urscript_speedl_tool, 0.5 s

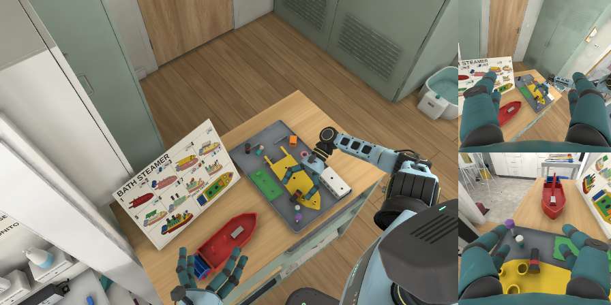R 180 1143 549, -58 44 -68, -76 0 65, 84, tips 19 -50 131, 19 50 131, -19 50 131, -19 -50 131. L -81 748 200, 20 18 96, 92 -38 -12, 112, tips 19 66 131, 19 -66 131, -19 -66 131, -19 66 131. Base. Camera 1241, -5 85 53, 100 6 0

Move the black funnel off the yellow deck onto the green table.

speedl(in_tool([-0.003, -0.002, 0.003, 0.00, 0.00, 0.00]), a=5) # right
rq_move(63) # right
set_thumb([0.000, 0.000, 0.000]) # right
set_index([0.000, 0.000, 0.000]) # right
set_middle([0.000, 0.000, 0.000]) # right
set_ring([0.000, 0.000, 0.000]) # right
speedl(in_tool([0.000, 0.000, 0.000, 0.00, 0.00, 0.00]), a=5) # left
rq_move(0) # left
set_thumb([0.000, 0.000, 0.000]) # left
set_index([0.000, 0.000, 0.000]) # left
set_middle([0.000, 0.000, 0.000]) # left
set_ring([0.000, 0.000, 0.000]) # left
set_base([0.000, 0.000, 0.000])
